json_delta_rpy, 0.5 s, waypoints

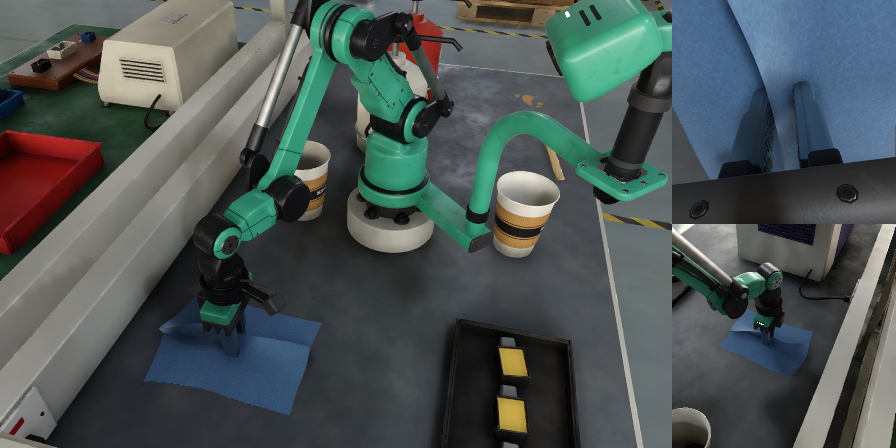R 321 111 13, 0 0 -100, 71 70 0, 13. Camera 442 575 587, -39 -67 -63, -86 50 1

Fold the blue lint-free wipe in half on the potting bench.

{"arm": {"position": {"x": -0.1, "y": -0.1, "z": -2.0}, "rotation": {"roll": 0.0, "pitch": 0.0, "yaw": -0.1}, "grip": 0.00}}
